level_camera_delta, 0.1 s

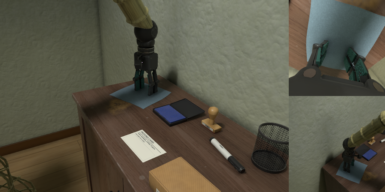R 9 421 900, 1 100 1, -76 0 65, 58. Camera 440, 0 45 89, 100 -1 0

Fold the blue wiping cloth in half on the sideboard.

R500504500
